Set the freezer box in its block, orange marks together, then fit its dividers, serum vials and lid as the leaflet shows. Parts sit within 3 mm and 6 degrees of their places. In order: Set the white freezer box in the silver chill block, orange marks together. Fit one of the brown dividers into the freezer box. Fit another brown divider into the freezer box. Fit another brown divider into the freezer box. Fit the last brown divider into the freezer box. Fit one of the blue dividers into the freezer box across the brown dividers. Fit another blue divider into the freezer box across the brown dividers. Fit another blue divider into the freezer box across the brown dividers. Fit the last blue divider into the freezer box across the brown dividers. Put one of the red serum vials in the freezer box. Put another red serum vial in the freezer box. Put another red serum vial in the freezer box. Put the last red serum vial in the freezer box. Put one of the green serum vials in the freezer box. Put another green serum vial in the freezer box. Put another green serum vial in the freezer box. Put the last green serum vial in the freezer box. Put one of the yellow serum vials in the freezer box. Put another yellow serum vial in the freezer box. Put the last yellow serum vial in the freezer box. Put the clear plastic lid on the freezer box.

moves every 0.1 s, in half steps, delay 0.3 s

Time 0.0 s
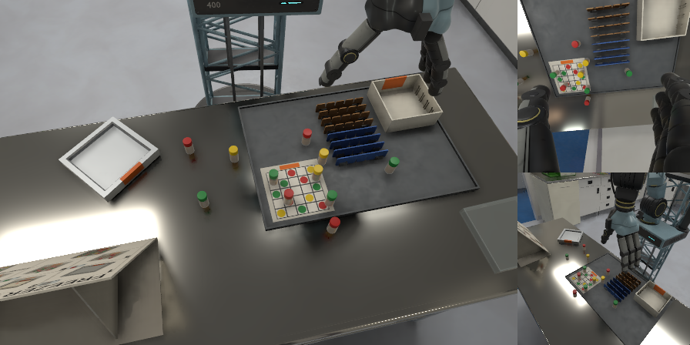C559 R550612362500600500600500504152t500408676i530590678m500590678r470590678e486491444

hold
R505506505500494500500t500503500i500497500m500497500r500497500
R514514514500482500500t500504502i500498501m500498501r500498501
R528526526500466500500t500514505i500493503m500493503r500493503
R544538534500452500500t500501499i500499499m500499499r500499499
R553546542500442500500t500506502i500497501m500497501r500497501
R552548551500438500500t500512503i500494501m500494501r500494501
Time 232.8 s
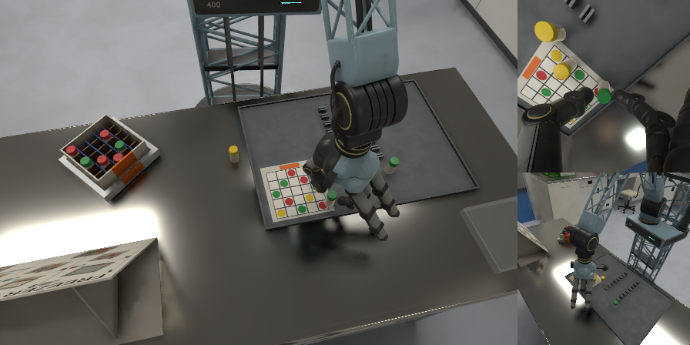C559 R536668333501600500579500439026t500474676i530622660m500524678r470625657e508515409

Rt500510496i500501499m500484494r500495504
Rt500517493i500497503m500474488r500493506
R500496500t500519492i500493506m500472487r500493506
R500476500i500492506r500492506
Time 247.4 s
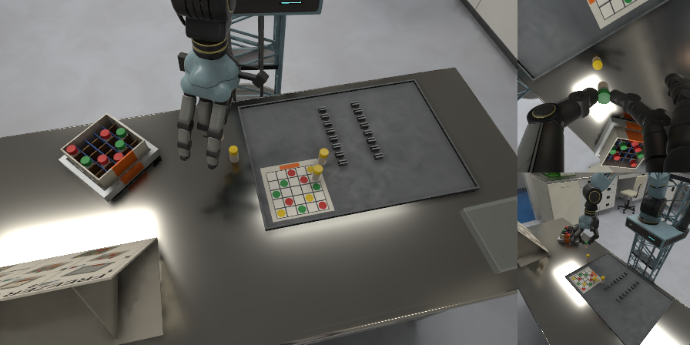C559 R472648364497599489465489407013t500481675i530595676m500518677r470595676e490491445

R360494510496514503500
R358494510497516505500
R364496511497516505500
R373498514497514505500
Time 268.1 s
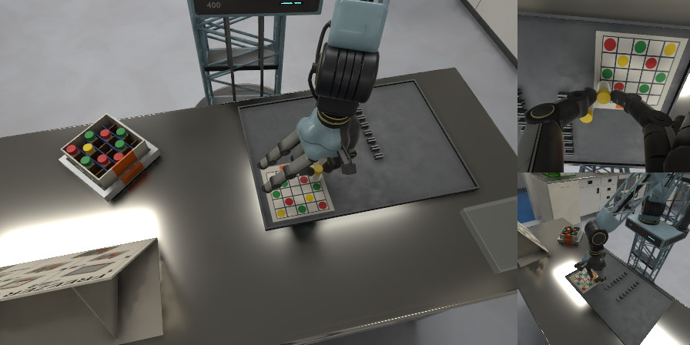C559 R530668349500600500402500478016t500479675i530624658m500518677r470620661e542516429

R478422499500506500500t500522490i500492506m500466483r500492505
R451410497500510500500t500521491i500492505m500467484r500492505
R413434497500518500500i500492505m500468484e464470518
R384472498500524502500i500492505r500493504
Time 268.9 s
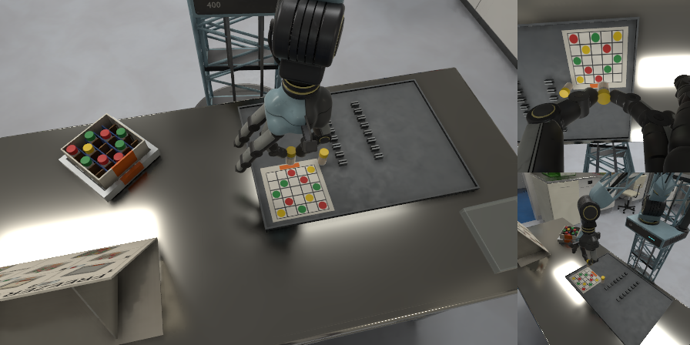C559 R510649348500600499400500493014t500480675i530604672m500518677r470603672e533507436

R369504502500528502500i500496501r500496502e468510461
R366504500501528504500i500497501m500471486
R368500496501528504500t500518492r500497501
R367496490500528502500
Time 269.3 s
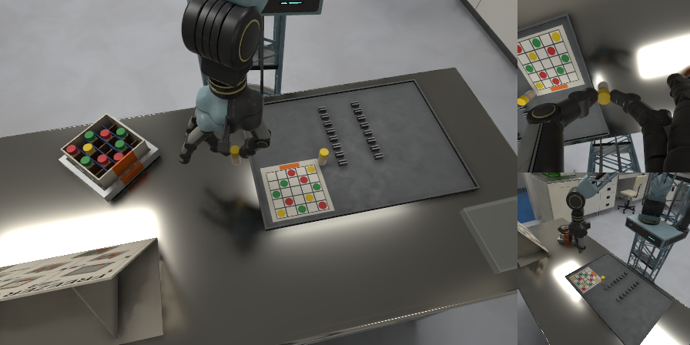C559 R481649348499600500401499514014t500480675i530597675m500518677r470598675e523506429

R365494489500528502500
R363494493500528502500
R364494495500528502500e449530445
R364498497500528502500e449534443
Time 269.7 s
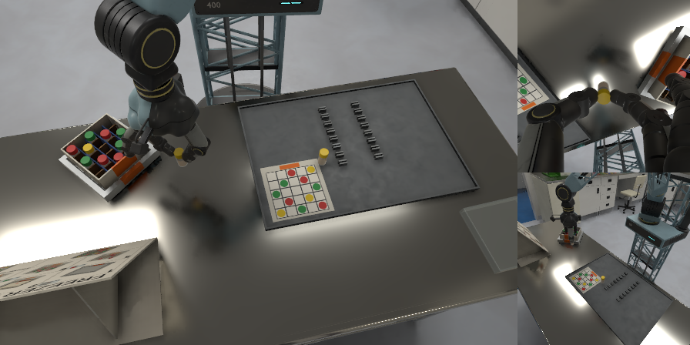C559 R453649347498600501406498535014t500480675i530595676m500518677r470594676e515510419

R386502497500524502500
R413506497500518502500
R441508499498512502500
R459508498498508502500
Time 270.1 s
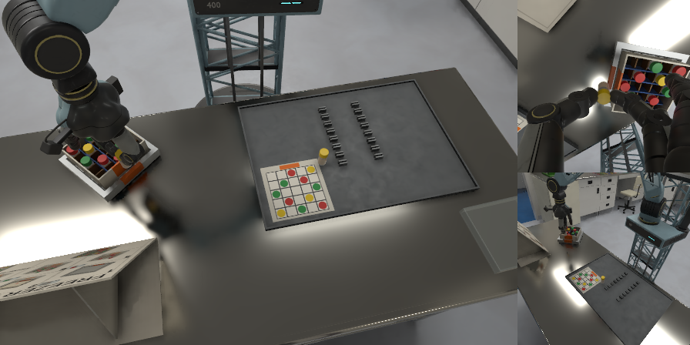C559 R424648346498600502415497553014t500480675i530595676m500518677r470594676e503516407

R478510499
R490512500500502502500
R498508500
hold
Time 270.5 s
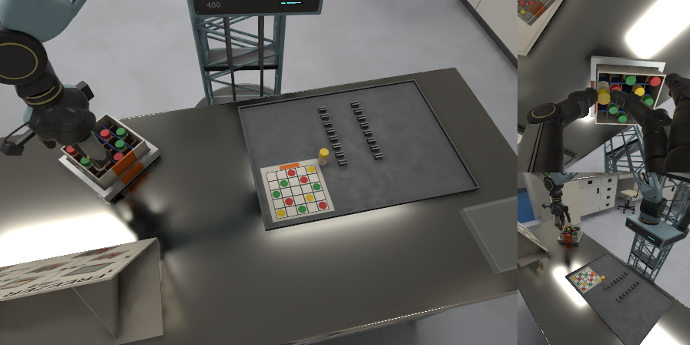C559 R412650345498600502420497560014t500480675i530595676m500518677r470594676e495520400

hold
hold
R500500498
R498504498
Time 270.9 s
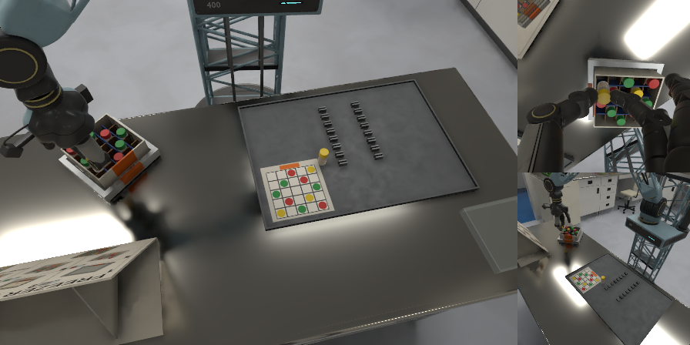C559 R411651345497600502420496561014t500480675i530595676m500518677r470594676e495521399

R495510497
R497512496
R498510498
R500510502
R500510500
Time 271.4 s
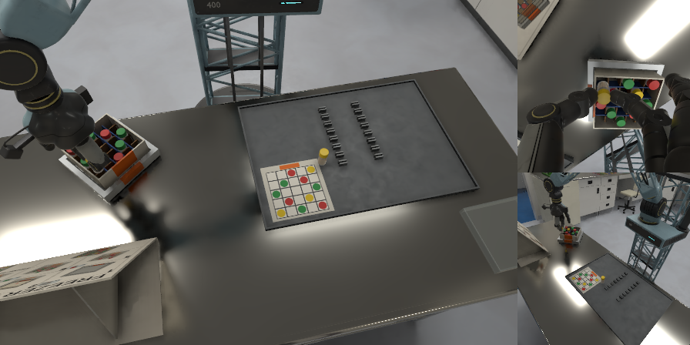C559 R411652345497600502420496560014t500480675i530595676m500518677r470594676e494522399

R501510496
R501510496
R500510498
R498510498
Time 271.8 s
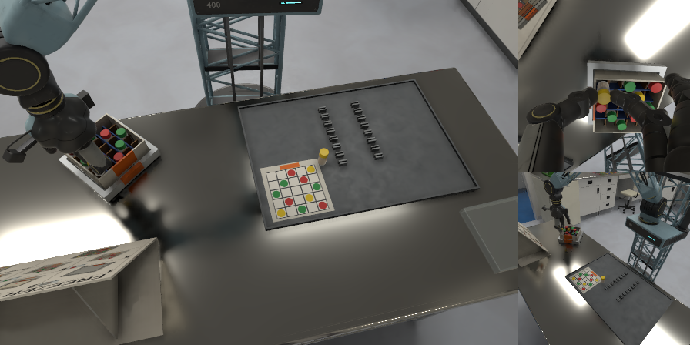C559 R410655345497600503420496560014t500480675i530595676m500518677r470594676e494523397

R498510498
R500510500
R500510502
R500510502
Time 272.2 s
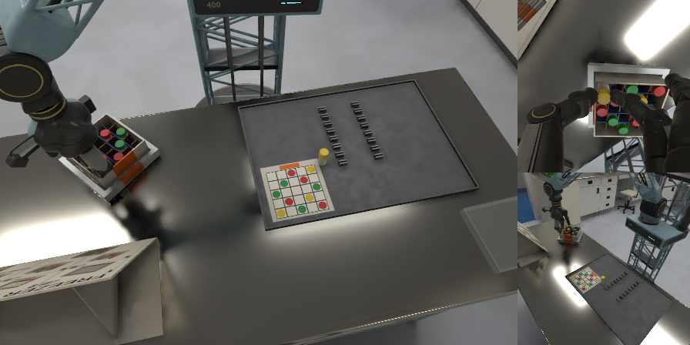C559 R410657344497600502420496560014t500480675i530595676m500518677r470594676e493524396

R500510500
R500508500
hold
hold
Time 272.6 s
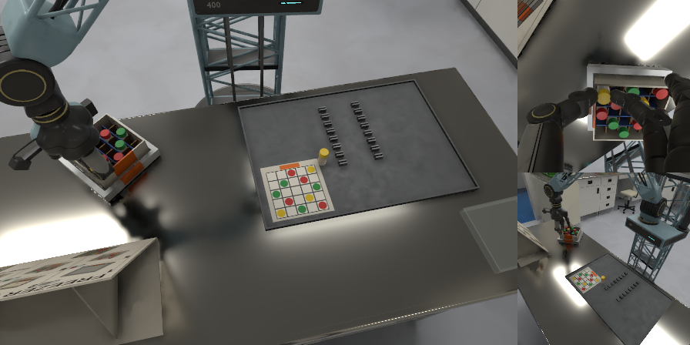C559 R410659344497600503420496560014t500480675i530595676m500518677r470594676e493525395

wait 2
Rt500514495m500478491
R500500502t500505498m500492497
Rt500499500m500500501
Rm500501500
Rt500499500
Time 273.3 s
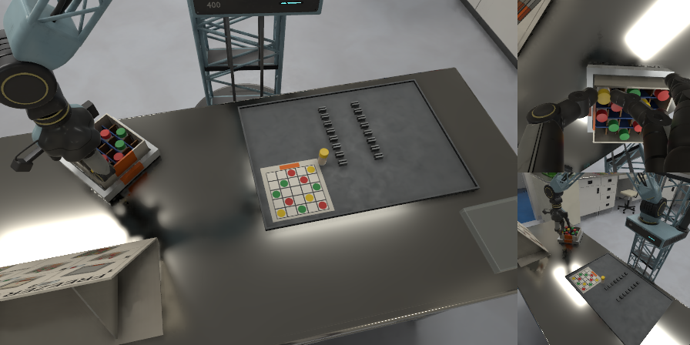C559 R410660344497600502420496561014t500480675i530595676m500518677r470594676e493526395

Rt500499500m500500499
Rt500497500m500502499
Rt500496500m500503499
hold
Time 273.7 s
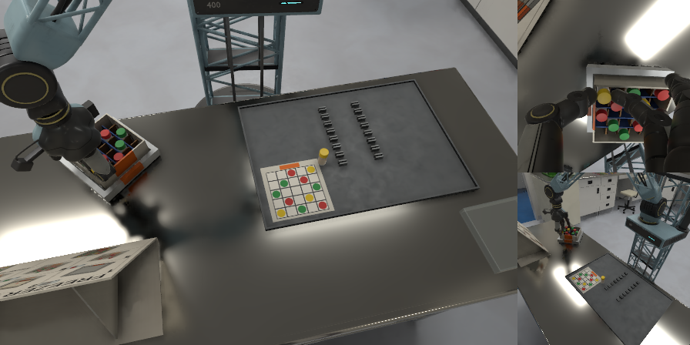C559 R410660344497600502420496560018t500478675i530595676m500520678r470594676e493526395

Rt500498500i500512494m500502500r500513494
R500496500t500497501i500517491m500503501r500517491
R502476502i500517490m500503501r500517490
R513454504i500516489m500503501r500514490
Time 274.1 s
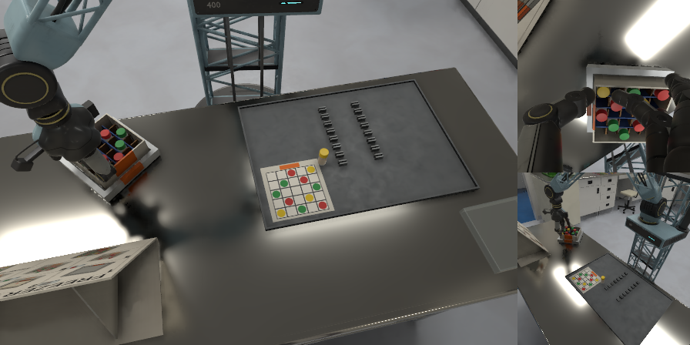C559 R410660344497600502420496560024t500475675i530595676m500522677r470594676e493526395

R550450508t500498500i500513490r500514490e544468536
R589462514i500510493r500511491e566464546
R622482516500500500500i500507495r500507494e577466553
R632498516500500498500e577472555
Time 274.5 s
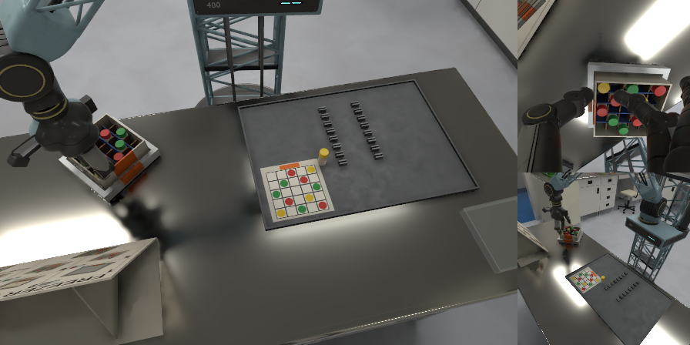C559 R411655344497600502420496560029t500473676i530613666m500525678r470613666e494523398

R630504518i500501499
R629506520
R629502520500500498500
R630502518i500502498
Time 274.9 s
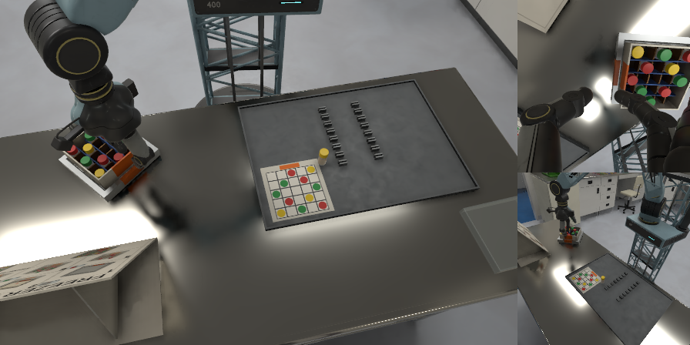C559 R434650348497600501421497561031t500471676i530624657m500526678r470624658e509516409

R634500516e565488557
R636502515e565494557
R636502513500500498500e559496556
R633502512e555498552
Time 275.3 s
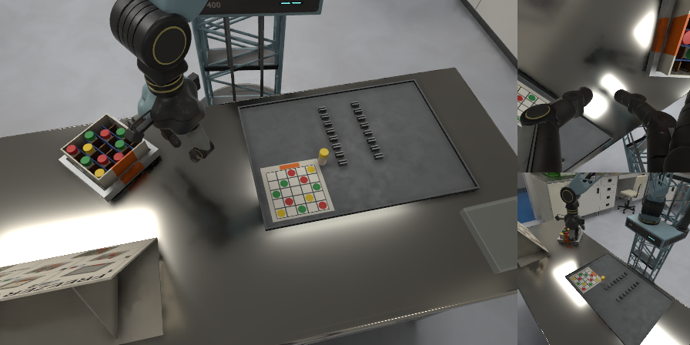C559 R462651352498600501421498561031t500471676i530623659m500526678r470624657e523511422

R634500514e551498553
R634500516e549502553
R630504514499500496500e546506549
R622508513e545510542
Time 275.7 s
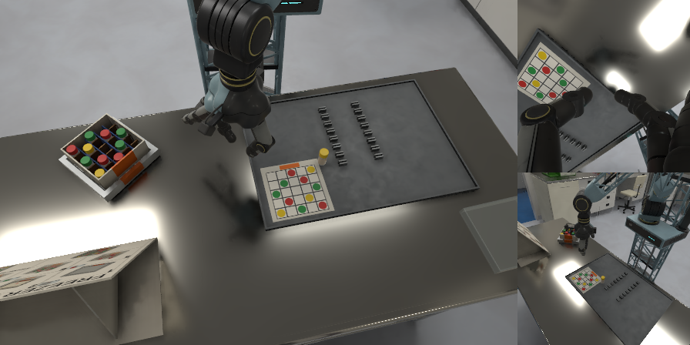C559 R491651355498600500421498561031t500471676i530623659m500526678r470624657e536510434

R605512510
R584514509500498498500
R557518505
R535518503
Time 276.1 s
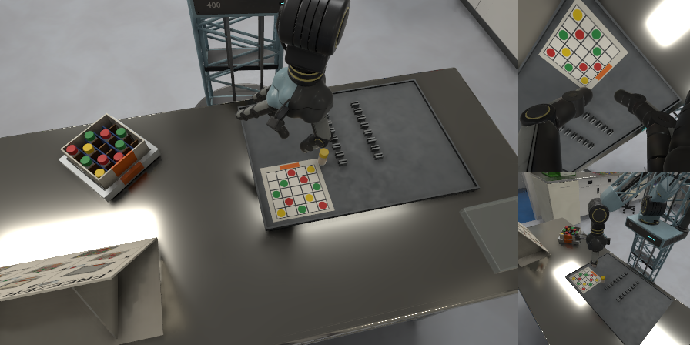C559 R519652358499600500421499561031t500471676i530623659m500526678r470624657e547511445

R519518503
R509518503
hold
hold
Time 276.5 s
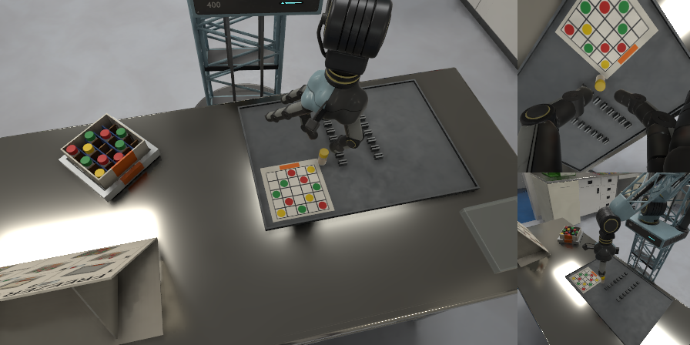C559 R533656360499600500421499561031t500471676i530623659m500526678r470624657e553514448

hold
R500500500
R500504500
R500518502
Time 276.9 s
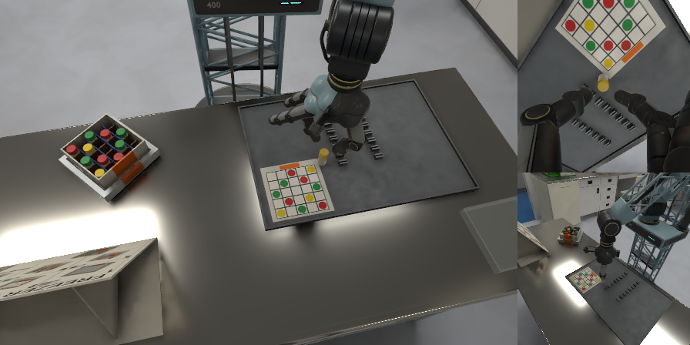C559 R534658360500600500420500561031t500471676i530623659m500526678r470624657e554515447

R500534502
R500540500
R498536500i500503497
R498526502
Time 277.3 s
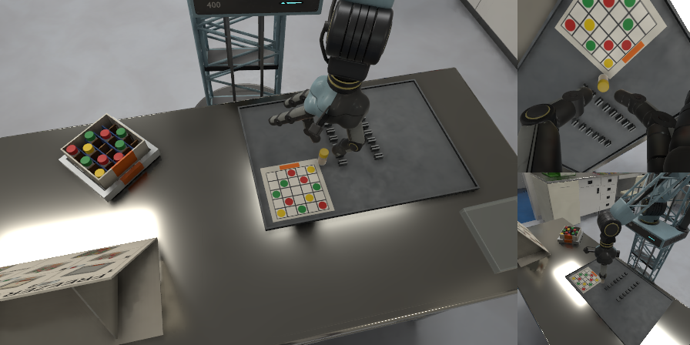C559 R534660360500600500420500560031t500471676i530623659m500526678r470624657e554515447

R498514500
R500506500
Rt500501500i500502498m500498500
Rt500505500m500495500
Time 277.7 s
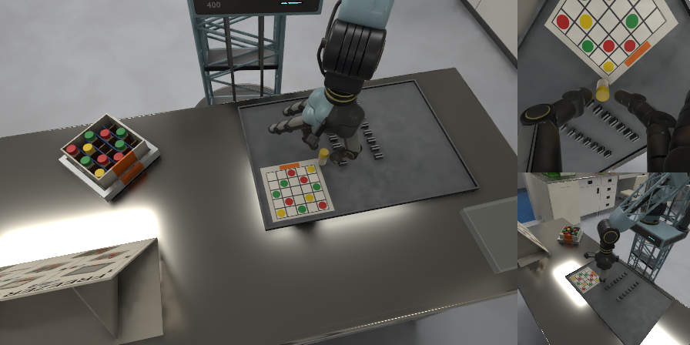C559 R534667361500600500420500561031t500471676i530623659m500526678r470624657e556519442

hold
Rt500505500m500495500
Rt500505500m500495500
Rt500505500
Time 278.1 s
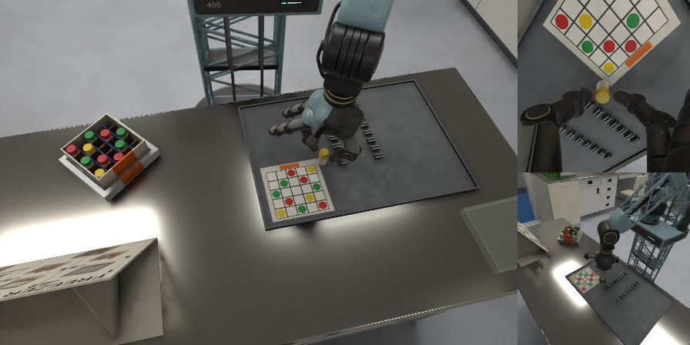C559 R534668361500600500420500561029t500472676i530622660m500524678r470624657e556519442

Rt500502500m500496499
Rt500510496i500500499m500483493r500496504
R500496500t500517493i500497503m500472487r500493506
R502478502t500518492i500493505m500473487r500493506
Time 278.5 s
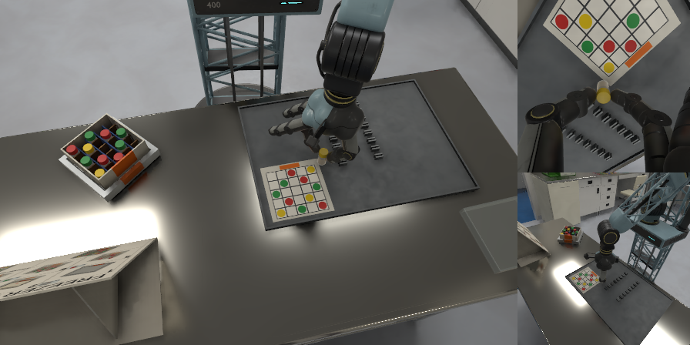C559 R534668361500600500420500561018t500478676i530621660m500519678r470624657e556519442

R500452502t500517493i500493505m500474488r500492506e492480528
R484424502t500516494i500493505m500476489r500492506e480464538
R460412506i500492505r500492506e463454538
R419436513t500515494i500492505m500476490r500492505e450456520
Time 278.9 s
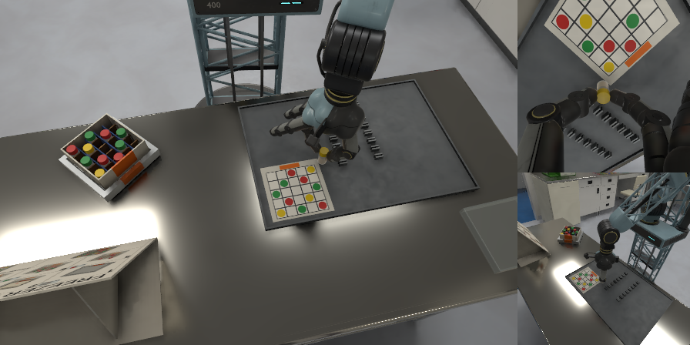C559 R534666361500600500420500560014t500479675i530617664m500517677r470619662e555518443

R386470520i500492505r500492505e445466496
R369492518i500492504m500477490r500493504
R367496517502502502500i500494503r500492504
R367496519t500514494i500496502m500478490
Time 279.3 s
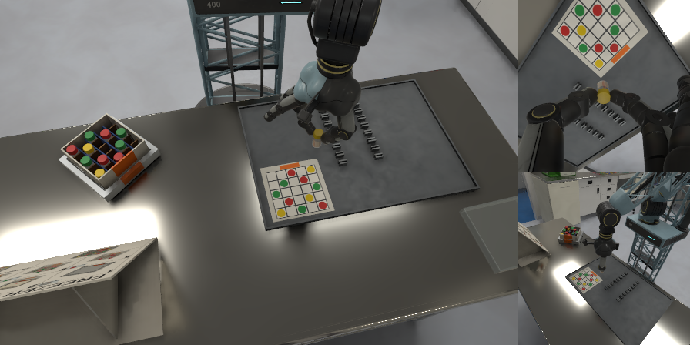C559 R526651362500600499420500560014t500480675i530607670m500517677r470610669e548509450

R370496520t500514495i500495502r500494503
R370496522m500478491r500494503
R370498520503500504500e454494465
R370500520e455500460
